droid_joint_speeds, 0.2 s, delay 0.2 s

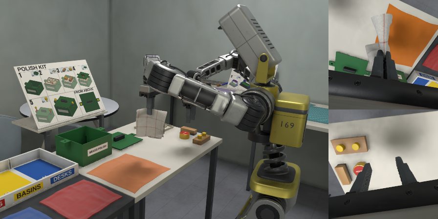R joints 120 43 -121 115 -74 73 -116, 393 -173 148, 0 1 -100, 0 100 1, 50. L joints 113 26 -101 85 -70 91 -122, 474 99 238, 0 0 -100, 1 100 0, 3. Torso joints 427. Base. Camera -132 1217 610, 42 -87 -27, -89 -45 4

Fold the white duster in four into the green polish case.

[0.00, 0.00, 0.00, 0.00, 0.00, 0.00, 0.00, 0.54, 0.00, 0.01, 0.00, 0.01, 0.00, 0.00, 0.00, 1.00, 0.000, 0.000, 0.000, 0.54]
